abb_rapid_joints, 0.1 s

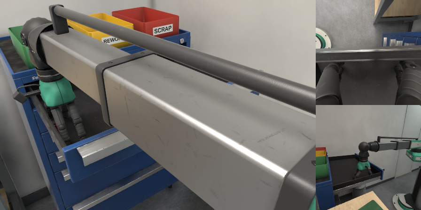R joints -50 202 202 -1 -90 6, 618 674 871, 0 -1 -100, 71 70 -1, 115, tips 18 -58 152, 18 73 146, -18 74 147, -18 -74 147. Torso joints 786. Camera 128 335 1265, 84 16 -52, 17 -98 -3
MoveAbsJ [-50.1,202.0,202.0,-0.6,-90.5,5.7], vmax, fine, tool0;
g_MoveTo 115.3;
Set_thumb [18.2,-58.0,151.7];
Set_index [18.4,73.3,145.9];
Set_middle [-18.4,74.1,146.7];
Set_ring [-18.4,-73.8,146.5];
Set_torso [786.4];

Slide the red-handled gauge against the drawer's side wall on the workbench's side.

MoveAbsJ [-50.2,201.2,201.2,-0.5,-89.9,5.4], vmax, fine, tool0;
g_MoveTo 126.1;
Set_thumb [18.2,-67.2,149.7];
Set_index [18.4,85.6,139.8];
Set_middle [-18.4,74.3,146.6];
Set_ring [-18.4,-73.7,146.6];
